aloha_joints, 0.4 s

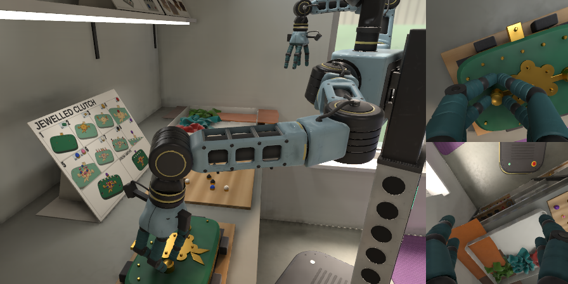R joints -1 140 24 114 -37 84 123, 365 -248 328, 0 0 -100, 0 100 0, 112, tips 19 -66 131, 19 66 131, -19 66 131, -19 -66 131. L joints 100 123 -100 79 -90 79 -126, 183 720 77, 17 3 -98, 15 -99 -1, 0, tips 19 6 130, 19 -6 130, -19 -16 130, -19 15 130. Torso joints 630. Base. Camera -167 1001 476, 58 -73 -36, -78 -62 0
[1.747, 2.151, -1.746, 1.372, -1.563, 1.379, -2.197, 0.00, 0.019, 0.006, 0.130, 0.019, -0.006, 0.130, -0.019, -0.016, 0.130, -0.019, 0.015, 0.130, -0.021, 2.447, 0.418, 1.997, -0.637, 1.472, 2.154, 1.00, 0.019, -0.066, 0.131, 0.019, 0.066, 0.131, -0.019, 0.066, 0.131, -0.019, -0.066, 0.131, 0.630, 0.000, 0.000, 0.000]

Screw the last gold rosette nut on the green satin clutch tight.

[1.758, 2.102, -1.753, 1.274, -1.481, 1.479, -2.902, 0.00, 0.019, 0.002, 0.129, 0.019, 0.000, 0.127, -0.019, -0.009, 0.128, -0.019, 0.007, 0.128, -0.021, 2.448, 0.420, 1.994, -0.636, 1.475, 2.154, 1.00, 0.019, -0.066, 0.131, 0.019, 0.066, 0.131, -0.019, 0.066, 0.131, -0.019, -0.066, 0.131, 0.628, 0.000, 0.000, 0.000]
